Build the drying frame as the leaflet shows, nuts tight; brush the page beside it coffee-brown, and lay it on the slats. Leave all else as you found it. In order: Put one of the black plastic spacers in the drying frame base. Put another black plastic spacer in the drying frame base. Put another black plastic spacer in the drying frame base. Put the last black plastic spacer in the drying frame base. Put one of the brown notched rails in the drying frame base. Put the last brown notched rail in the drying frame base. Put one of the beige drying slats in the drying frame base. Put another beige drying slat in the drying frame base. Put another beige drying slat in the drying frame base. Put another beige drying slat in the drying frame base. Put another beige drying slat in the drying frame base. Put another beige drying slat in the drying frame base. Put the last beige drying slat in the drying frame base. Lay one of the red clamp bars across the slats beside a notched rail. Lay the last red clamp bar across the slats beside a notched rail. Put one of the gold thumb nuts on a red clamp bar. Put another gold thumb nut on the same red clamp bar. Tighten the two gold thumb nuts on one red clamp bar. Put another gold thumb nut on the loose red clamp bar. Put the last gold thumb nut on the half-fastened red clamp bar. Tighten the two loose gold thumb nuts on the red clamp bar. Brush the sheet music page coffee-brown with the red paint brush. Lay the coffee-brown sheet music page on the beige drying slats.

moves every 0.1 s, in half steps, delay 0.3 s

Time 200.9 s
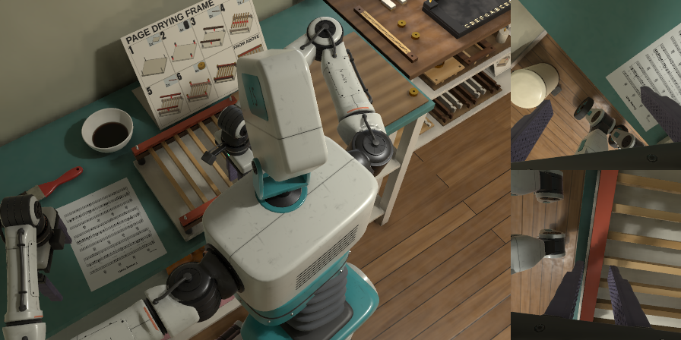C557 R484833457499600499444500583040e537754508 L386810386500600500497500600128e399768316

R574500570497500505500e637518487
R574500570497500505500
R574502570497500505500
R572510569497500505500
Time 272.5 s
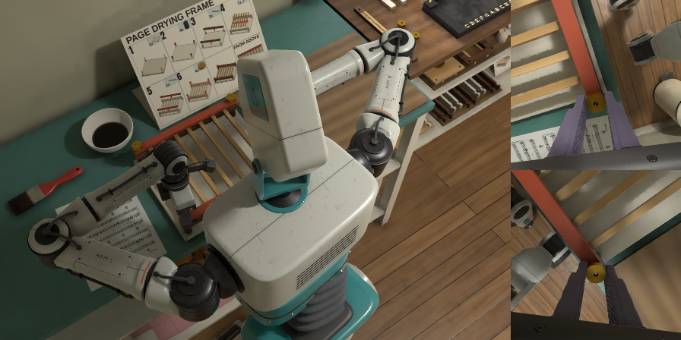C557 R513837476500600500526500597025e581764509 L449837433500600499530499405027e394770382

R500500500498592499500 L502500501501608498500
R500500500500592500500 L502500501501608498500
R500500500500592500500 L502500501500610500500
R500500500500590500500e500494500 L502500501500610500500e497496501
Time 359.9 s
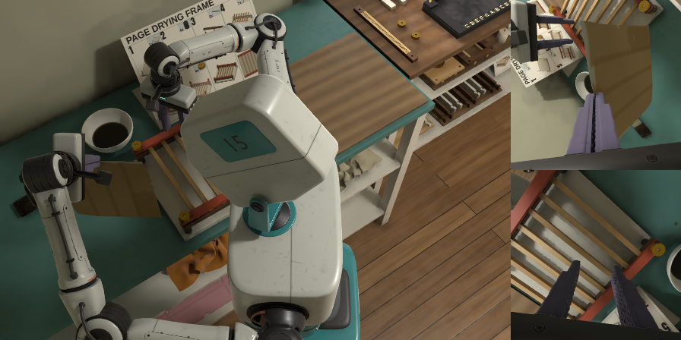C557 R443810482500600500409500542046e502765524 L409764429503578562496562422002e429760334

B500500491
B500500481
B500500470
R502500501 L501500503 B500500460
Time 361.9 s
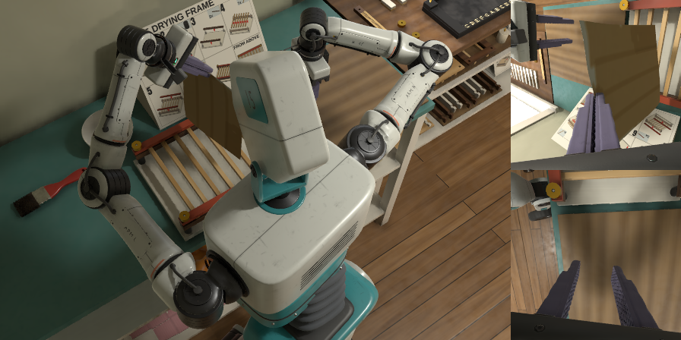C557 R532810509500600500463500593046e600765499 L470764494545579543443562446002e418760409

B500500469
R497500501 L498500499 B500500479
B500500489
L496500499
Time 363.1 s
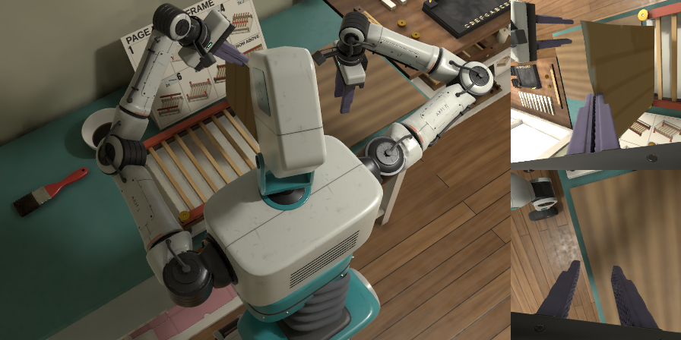C557 R553810505500600500480500598046e621765482 L489764501551579534434561456002e424759429

hold
hold
hold
hold
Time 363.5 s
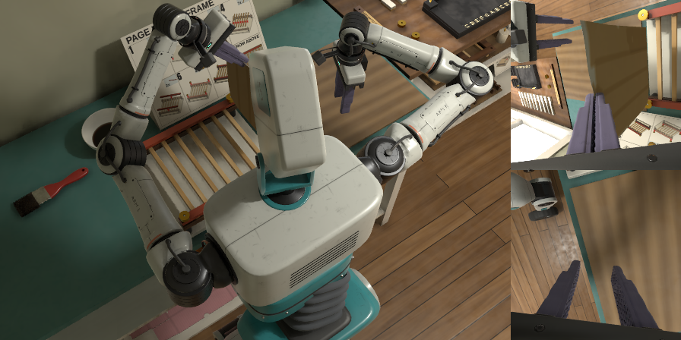C557 R553810505500600500480500598046e621765482 L489764501551579534434561456002e424759429

hold
hold
hold
hold
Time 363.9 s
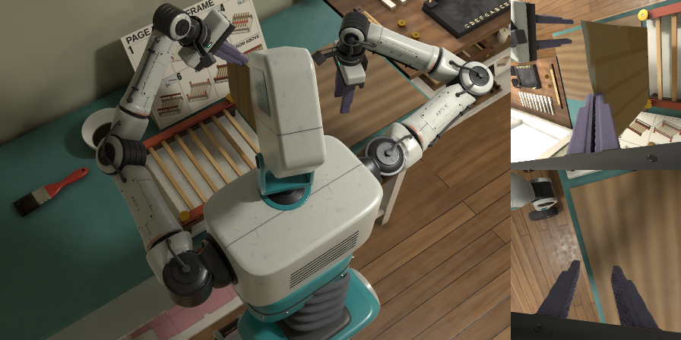C557 R553810505500600500480500598046e621765482 L489764501551579534434561456002e424759429

L500510500
L500522500
L500540500
L500556500
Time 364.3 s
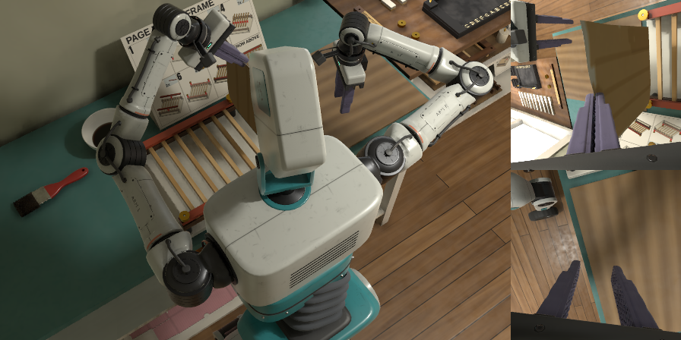C557 R553810505500600500480500598046e621765482 L489764501551579534434561456002e424759429

L500568500
L495568497500502500500
L480556487
L463544473
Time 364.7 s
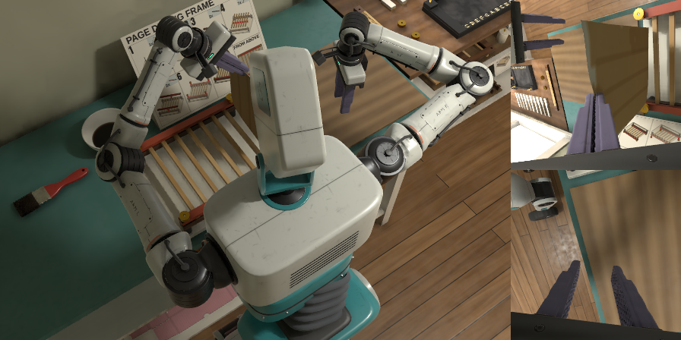C557 R553810505500600500480500598046e621765482 L489774501551579534434561456002e422766428

L445532464
L436524458
L433524456
L433530456
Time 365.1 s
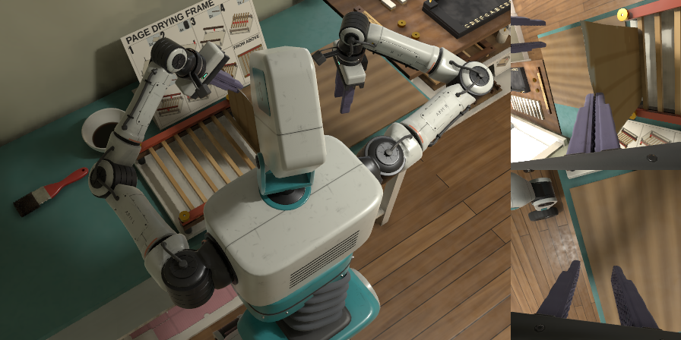C557 R553810505500600500480500598046e621765482 L483786497551579535434562457002e417776424

L436538458
L440542461
L443546463
L448550466
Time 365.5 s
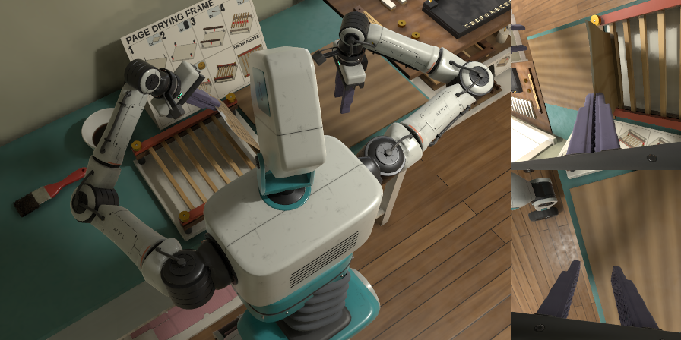C557 R553810505500600500480500598046e621765482 L468792487551579535434562457002e406783413

L453554469e475526443
L456556472
L461556475
L465558480
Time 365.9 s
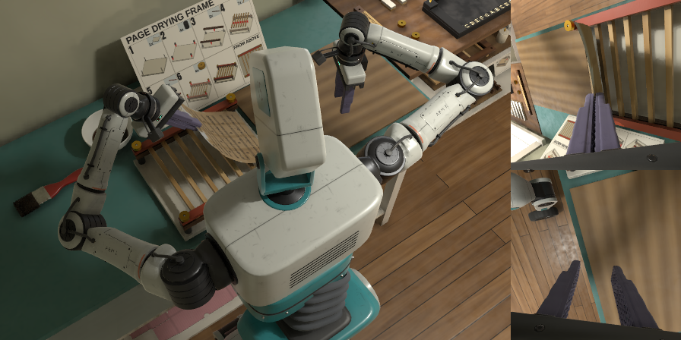C557 R553810505500600500480500598046e621765482 L457802479551579534434562457002e400791401

L470558483
L473556483
L477554485
L478554486
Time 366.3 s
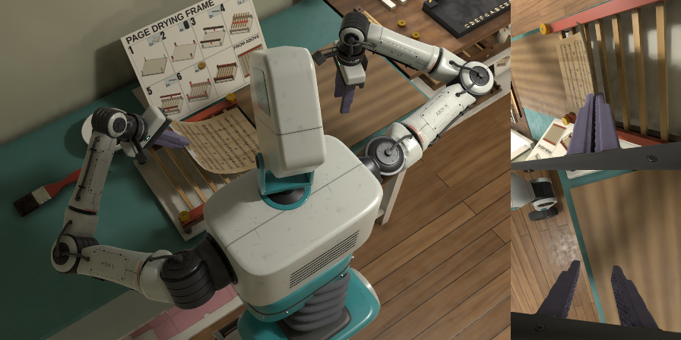C557 R553810505500600500480500598046e621765482 L449815474552579534434562457002e396797389

L478550486
L477544485
L475540486
L477538485
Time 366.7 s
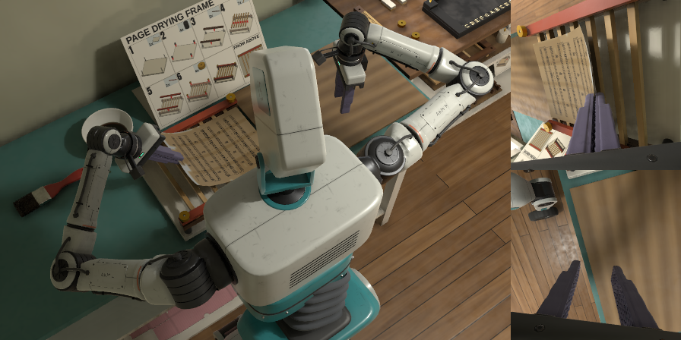C557 R553810505500600500480500598046e621765482 L444826471552579534434562457002e396802381

L478534486
L483526489
L487520491
L490516493
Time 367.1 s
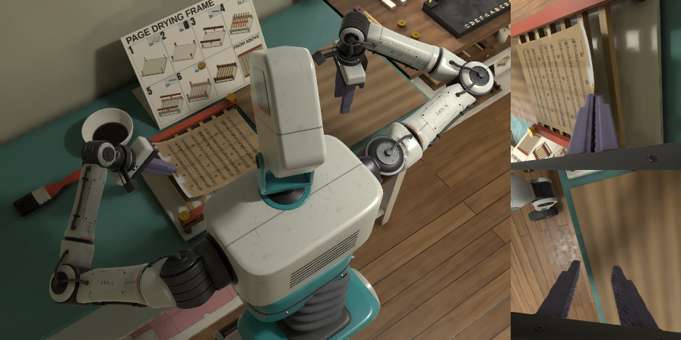C557 R553810505500600500480500598046e621765482 L438835468551579534434562457002e396805374

L493508496
hold
hold
hold
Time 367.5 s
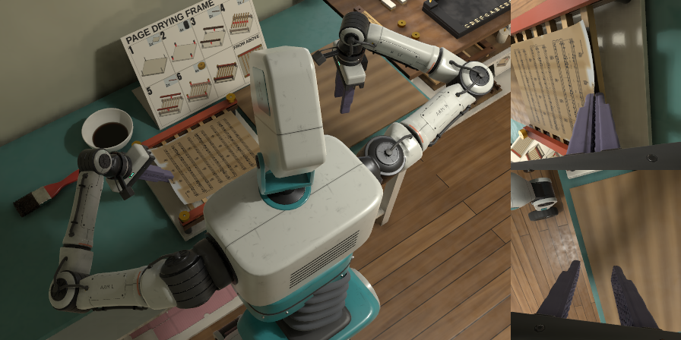C557 R553810505500600500480500598046e621765482 L436839466551579534434562457002e396806371

L500500500500500500524
hold
hold
hold
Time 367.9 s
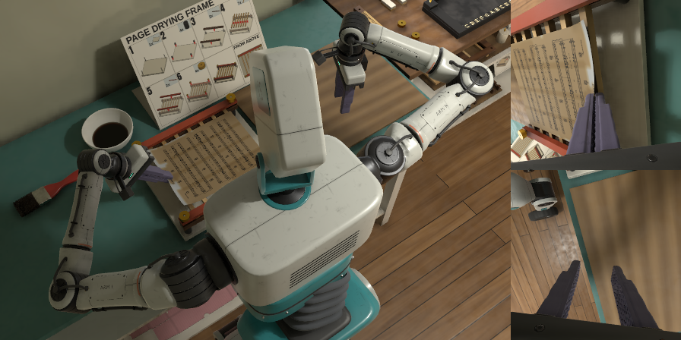C557 R553810505500600500480500598046e621765482 L436839466551579534434562457002e396806370

hold
hold
hold
hold
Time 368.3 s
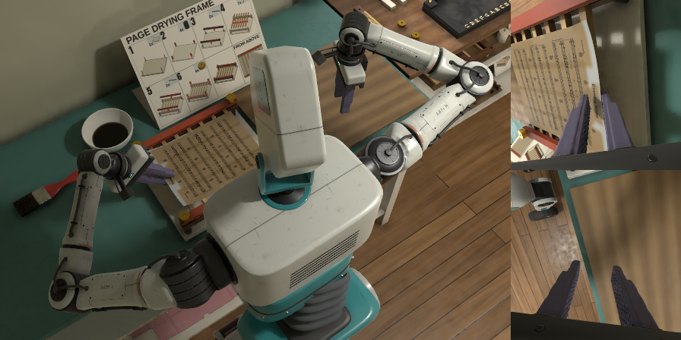C557 R553810505500600500480500598046e621765482 L436839466551579534434562457025e396806370

L495498497500500500518
L483494489
L472488481
L465484477
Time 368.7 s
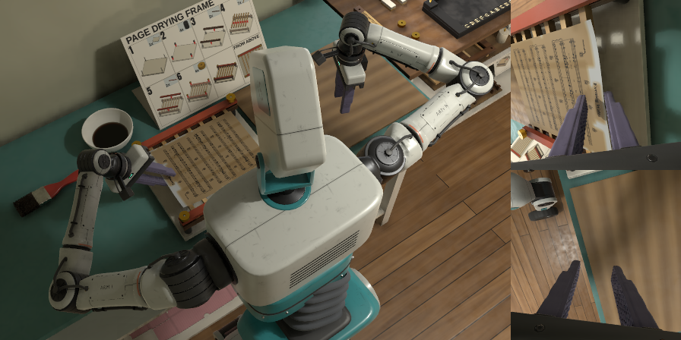C557 R553810505500600500480500598046e621765482 L436839466551579534434562457036e396806370

L458472473
L450454467
L444436466
L441428462
